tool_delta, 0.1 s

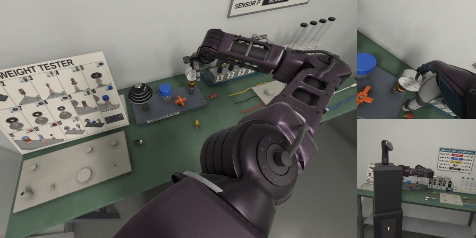R 71 415 511, 0 100 0, -19 0 98, 74, tips 13 -4 104, 20 83 106, 5 83 105, -8 34 55, -18 33 50. Base. Head -50 56. Camera 568, 0 83 55, 100 0 0

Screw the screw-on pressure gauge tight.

R491492500500500498501t500500500i500500500m500500500r500500500l500500500 B500500500
